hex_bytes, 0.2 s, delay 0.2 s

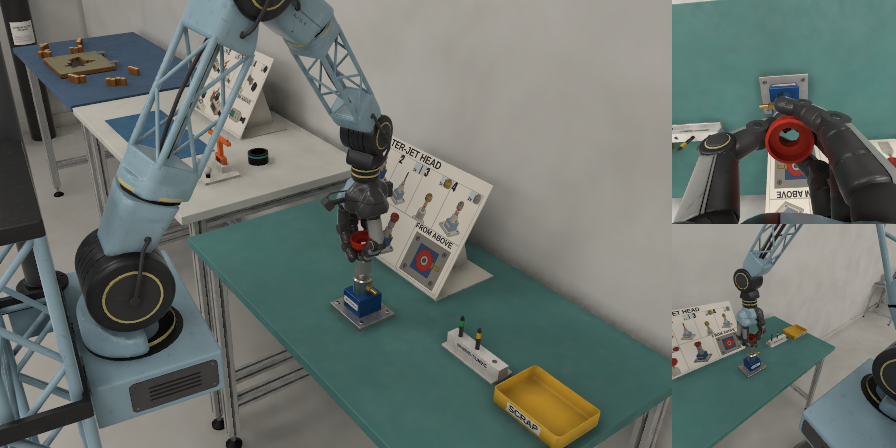R 61 766 1271, 0 100 0, -45 0 89, 17, tips 0 -17 172, 30 -4 173, 0 23 177, -30 -5 173. Camera 1734, 0 48 88, 100 0 0

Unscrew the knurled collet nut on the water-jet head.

8018007EC800800800FFF8008008008007C97F78008008008007E37FC
